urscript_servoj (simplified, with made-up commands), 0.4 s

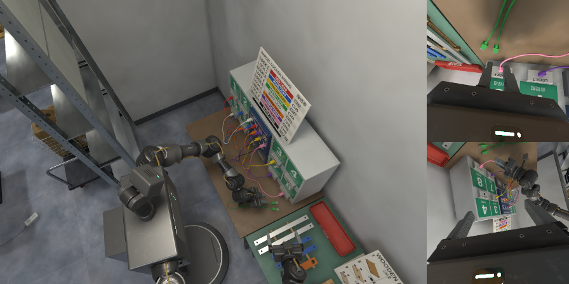R joints 79 56 -82 109 -40 16 70, 541 -171 399, 18 80 -57, -98 22 0, 110. L joints 51 22 -96 88 -12 -60 101, 578 88 91, 67 -8 -73, 12 99 1, 24. Torso joints 923. Base. Camera 308 -339 1643, 5 50 -86, 96 -26 -10
right: servoj([1.3746, 0.9694, -1.4229, 1.8999, -0.7044, 0.2768, 1.2285])
right: rq_move(0)
left: servoj([0.8931, 0.3771, -1.6827, 1.5330, -0.2030, -1.0542, 1.7659])
left: rq_move(199)
set_torso([0.923])
set_base([0.000, 0.000, 0.0000])

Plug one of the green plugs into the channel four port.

left: servoj([0.8659, 0.2689, -1.6926, 1.2865, -0.1603, -0.9284, 1.7394])
set_base([0.000, 0.000, 0.0004])
